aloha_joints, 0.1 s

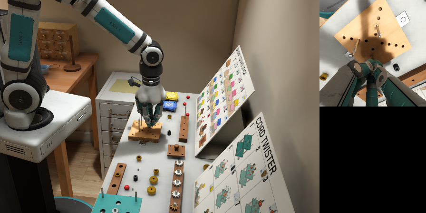R joints -28 5 126 0 49 15, 416 191 69, 0 0 -100, 97 22 0, 0, tips 0 -6 148, 5 0 150, 1 7 150, -7 6 148, -9 -3 150. Torso joints 539. Base. Camera 748 -686 658, -28 82 -49, 94 34 3
[-0.490, 0.085, 2.193, 0.004, 0.858, 0.263, 0.00, 0.000, -0.006, 0.148, 0.005, 0.000, 0.150, 0.001, 0.007, 0.150, -0.007, 0.006, 0.148, -0.009, -0.003, 0.150, 0.539, 0.000, 0.000, 0.000]

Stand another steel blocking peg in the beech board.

[-0.490, 0.085, 2.193, 0.004, 0.857, 0.263, 0.00, -0.001, -0.002, 0.145, -0.002, 0.001, 0.147, -0.002, 0.001, 0.147, -0.001, 0.002, 0.144, -0.004, -0.001, 0.148, 0.539, 0.000, 0.000, 0.000]
